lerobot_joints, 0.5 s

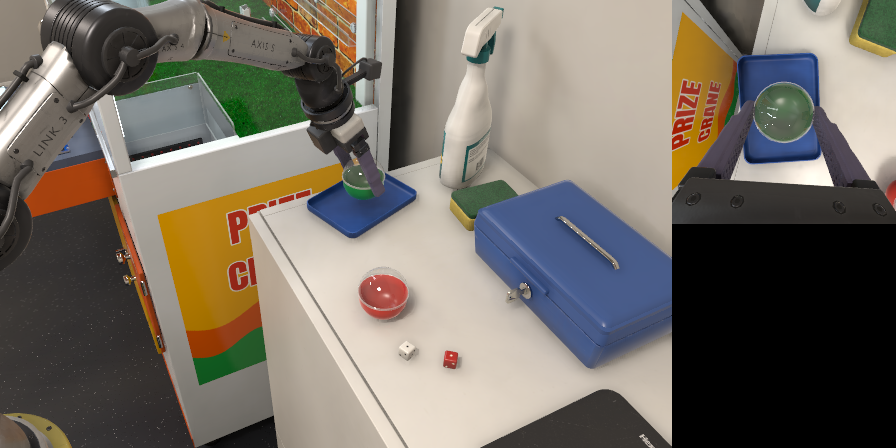R joints -25 31 19 68 -9 40 -159, 568 237 58, 38 6 -92, 16 -99 0, 64. Camera 191 -465 631, 33 69 -64, 90 -44 -1
{"j1.pos": -24.9, "j2.pos": 31.5, "j3.pos": 19.3, "j4.pos": 67.7, "j5.pos": -9.1, "j6.pos": 40.2, "j7.pos": -158.7, "grip.pos": 80}

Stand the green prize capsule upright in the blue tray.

{"j1.pos": -25.1, "j2.pos": 32.1, "j3.pos": 20.8, "j4.pos": 68.4, "j5.pos": -9.7, "j6.pos": 36.9, "j7.pos": -158.0, "grip.pos": 74}
